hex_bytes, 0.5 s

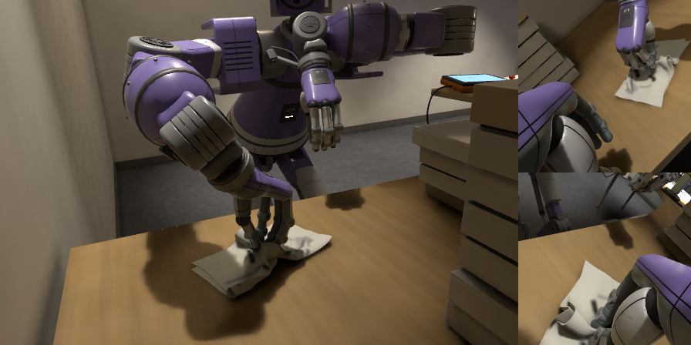R -13 307 538, 0 100 0, 74 0 68, 0, tips 16 34 124, 21 48 125, 4 46 125, -13 47 121. L 99 211 743, 0 100 0, -12 0 99, 30, tips 15 -24 124, 21 -69 125, 4 -70 125, -12 -70 121. Camera 331, -2 34 94, 100 6 0

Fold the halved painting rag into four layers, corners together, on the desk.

83580232F80C80A9ECFFF8008008007FC8047F1800800800800800800800800800800800800AE1800800800800800800800800800800800800
